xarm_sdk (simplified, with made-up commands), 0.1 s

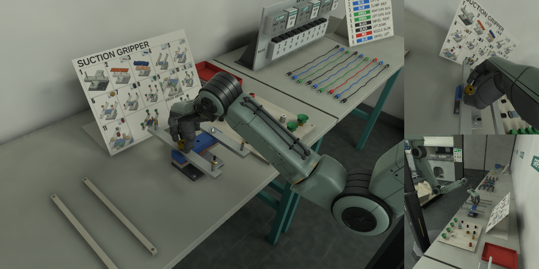R 387 -486 109, 2 -4 -100, 6 -100 4, 33, tips 19 30 148, 31 82 150, 8 82 150, -13 49 79. Base. Camera 611 142 669, -32 -71 -62, -93 36 6
arm.set_servo_cartesian([386.5, -485.6, 109.2, 177.6, -0.7, 3.6])
arm.set_gripper_position(240)
arm.move_thumb(19.3, 30.3, 148.5)
arm.move_index(31.0, 82.2, 149.8)
arm.move_middle(8.3, 81.8, 149.9)
arm.move_ring(-13.2, 48.7, 79.3)
base.move(0.0, 0.0, 0.0)

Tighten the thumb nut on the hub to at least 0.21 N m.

arm.set_servo_cartesian([385.9, -485.7, 109.3, 177.2, -1.2, 20.6])
arm.set_gripper_position(241)
arm.move_thumb(19.4, 30.8, 148.5)
arm.move_index(31.0, 82.3, 149.8)
arm.move_middle(8.3, 81.2, 149.9)
arm.move_ring(-13.3, 48.5, 79.0)
